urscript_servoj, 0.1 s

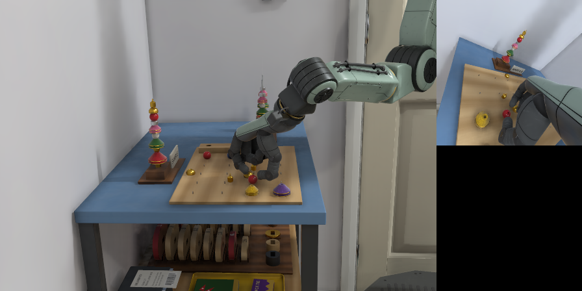R joints -55 14 85 -41 -94 80, 486 338 784, 6 -3 -100, 86 -50 7, 15, tips 22 33 129, 23 80 131, 8 52 89, -13 49 79. Torso joints 655. Base. Camera 276 1308 1155, 27 -92 -29, -96 -27 -4
servoj([-0.9561, 0.2462, 1.4910, -0.7173, -1.6365, 1.3985])
rq_move(223)
set_thumb([0.022, 0.033, 0.129])
set_index([0.023, 0.080, 0.131])
set_middle([0.008, 0.052, 0.089])
set_ring([-0.013, 0.049, 0.079])
set_torso([0.655])
set_base([0.000, 0.000, 0.0000])

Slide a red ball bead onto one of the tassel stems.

servoj([-0.9531, 0.2446, 1.4715, -0.7168, -1.6178, 1.4111])
rq_move(222)
set_thumb([0.022, 0.032, 0.128])
set_index([0.022, 0.081, 0.130])
set_middle([0.008, 0.053, 0.088])
set_base([0.000, 0.000, -0.0001])
